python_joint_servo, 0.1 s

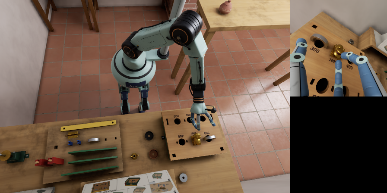R joints -49 33 120 66 -45 61, 464 325 975, 81 1 -59, 2 -100 1, 66, tips 0 -93 142, 13 8 146, -13 7 147. Torso joints 302. Base. Camera 655 -81 1870, -42 12 -90, 13 99 7
arm.servo_j([-0.858, 0.578, 2.096, 1.155, -0.787, 1.059])
arm.gripper.move(0.066)
arm.move_thumb(0.000, -0.093, 0.142)
arm.move_index(0.013, 0.008, 0.146)
arm.move_middle(-0.013, 0.007, 0.147)
torso.move(0.302)
base.move(0.000, 0.000, 0.000)

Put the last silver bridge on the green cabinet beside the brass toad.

arm.servo_j([-0.774, 0.525, 2.231, 0.996, -0.799, 1.180])
arm.gripper.move(0.068)
arm.move_thumb(0.000, -0.095, 0.141)
